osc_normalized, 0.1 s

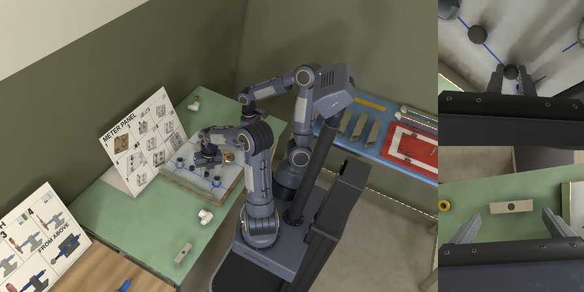R 302 -280 78, -31 2 -95, 5 100 0, 102. L 372 44 78, 0 0 -100, -70 -72 0, 23. Base. Camera -79 997 1296, 28 -65 -70, -87 -48 10

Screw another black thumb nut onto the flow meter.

[0.000, 0.000, 0.000, 0.000, 0.000, 0.000, -0.85, 0.000, 0.000, 0.000, 0.002, -0.005, -0.340, 1.00, 0.000, 0.000, 0.000]
